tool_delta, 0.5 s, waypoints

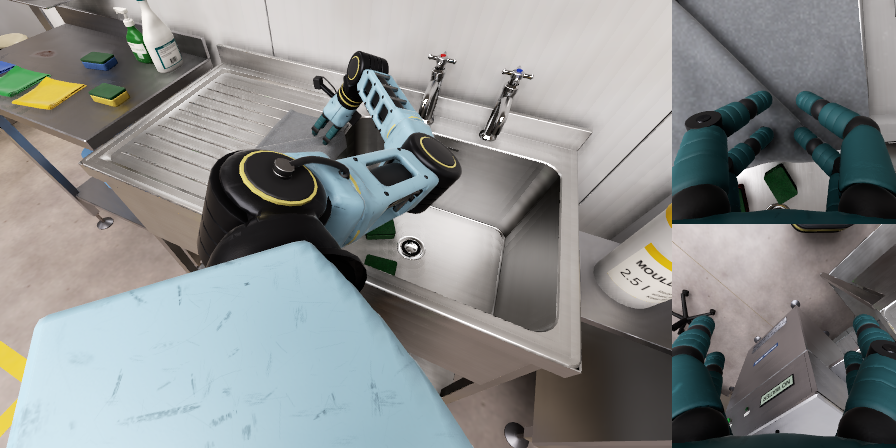R 426 269 -177, 0 100 0, -34 0 94, 112, tips 19 -66 131, 19 66 131, -19 66 131, -19 -66 131. L -32 503 680, -44 86 25, 49 0 87, 19, tips 19 18 131, 19 -18 131, -19 -18 131, -19 17 132. Camera 1437, 0 80 60, 100 0 0

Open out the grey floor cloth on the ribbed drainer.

R500500500t500500500i500500500m500500500r500500500 L501501500500500500481t500490500i500510500m500508500r500489499
